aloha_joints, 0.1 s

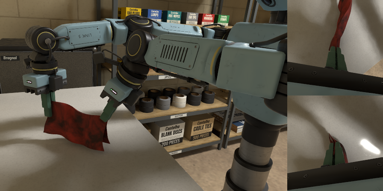R joints 96 14 -113 32 -68 84 -117, 630 -235 88, -1 0 -100, -74 -68 1, 3. L joints 93 10 -92 88 -103 64 -144, 500 -94 121, 33 -35 -88, -72 -69 1, 2. Torso joints 306. Camera 643 407 370, -42 -84 -34, -90 42 6
[1.625, 0.172, -1.612, 1.542, -1.799, 1.116, -2.512, 0.02, 1.678, 0.242, -1.970, 0.559, -1.194, 1.474, -2.039, 0.02, 0.306]

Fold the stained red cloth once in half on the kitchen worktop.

[1.626, 0.167, -1.613, 1.542, -1.803, 1.117, -2.503, 0.00, 1.673, 0.224, -1.971, 0.526, -1.200, 1.479, -2.082, 0.00, 0.306]
